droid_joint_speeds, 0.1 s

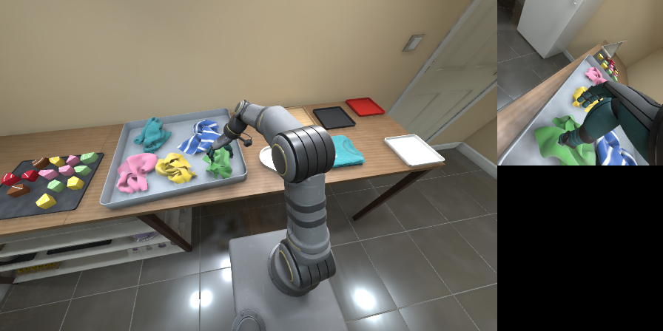R joints -9 23 1 93 40 64 -100, 467 175 166, 1 -1 -100, -2 100 -1, 61, tips 12 3 105, 18 76 105, 3 76 105. Torso joints 562. Base. Head -10 52. Camera 14 146 677, 61 -11 -79, -17 -98 0

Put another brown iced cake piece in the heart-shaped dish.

[-0.29, 0.34, 0.18, -0.51, -0.22, 0.31, 0.06, 0.23, 0.000, 0.000, 0.000, 0.000, 0.000, 0.000, 0.000, 0.000, 0.000, 0.000, 0.000, 0.000, 0.00, 0.00, 0.00]
